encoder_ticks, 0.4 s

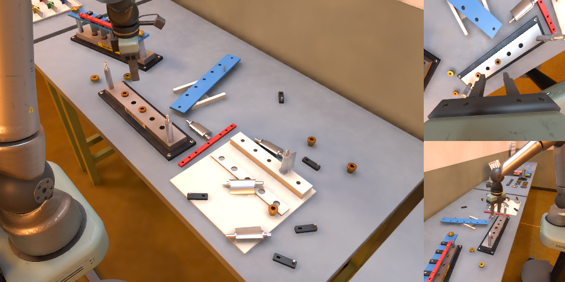R joints -27 16 4 111 -2 53 62, 435 226 167, 1 0 -100, -51 -86 -1, 40. Torso joints 530. Camera 24 -569 782, 46 52 -72, 75 -66 -1
1743,2231,2090,3305,2028,2650,2757,40,530

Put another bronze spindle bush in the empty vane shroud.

1847,2185,2051,3385,2044,2616,2603,40,530
